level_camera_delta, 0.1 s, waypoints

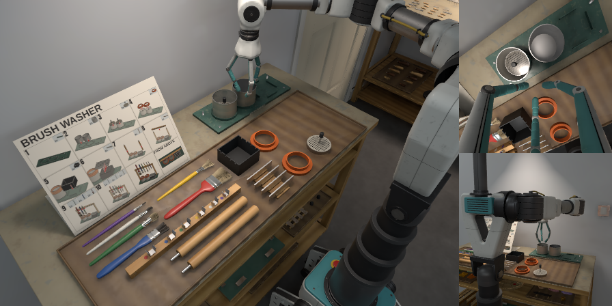R 68 708 999, -1 100 1, 96 1 -29, 34, tips 0 -23 199, 20 12 200, -20 11 200. Base. Camera 851, 1 72 70, 100 -2 0

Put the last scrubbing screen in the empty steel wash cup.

R631502430499500499501t500500501i500500500m500500500 B500500500
